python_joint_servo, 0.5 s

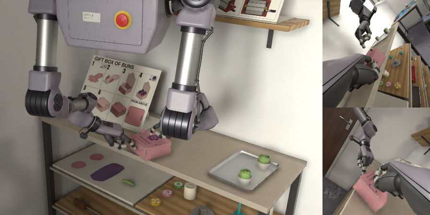R joints -21 -2 107 57 -71 -83, 294 -76 86, 14 36 -92, 33 86 39, 0, tips 32 78 94, 26 102 124, 5 40 64, -11 38 58, -27 36 55. L joints -23 -3 98 55 -59 -97, 279 100 21, 25 -22 -94, -31 90 -29, 0, tips 33 -78 95, 27 -111 121, 5 -40 63, -11 -38 58, -27 -36 55. Torso joints 680. Base. Camera -1046 -421 764, 90 24 -36, 28 -96 4
right.servo_j([-0.366, -0.043, 1.867, 0.998, -1.233, -1.456])
right.gripper.move(0.000)
right.move_thumb(0.032, 0.078, 0.094)
right.move_index(0.026, 0.102, 0.124)
right.move_middle(0.005, 0.040, 0.064)
right.move_ring(-0.011, 0.038, 0.058)
right.move_little(-0.027, 0.036, 0.055)
left.servo_j([-0.399, -0.044, 1.718, 0.956, -1.035, -1.695])
left.gripper.move(0.000)
left.move_thumb(0.033, -0.078, 0.095)
left.move_index(0.027, -0.111, 0.121)
left.move_middle(0.005, -0.040, 0.063)
left.move_ring(-0.011, -0.038, 0.058)
left.move_little(-0.027, -0.036, 0.055)
torso.move(0.680)
base.move(0.000, 0.000, 0.000)

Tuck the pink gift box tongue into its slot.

right.servo_j([-0.374, 0.033, 2.063, 0.905, -1.301, -1.219])
right.move_thumb(0.032, 0.078, 0.095)
right.move_index(0.026, 0.109, 0.122)
right.move_little(-0.027, 0.037, 0.055)
left.servo_j([-0.358, -0.073, 1.690, 0.921, -1.043, -1.683])
left.move_thumb(0.033, -0.078, 0.096)
left.move_index(0.027, -0.110, 0.121)
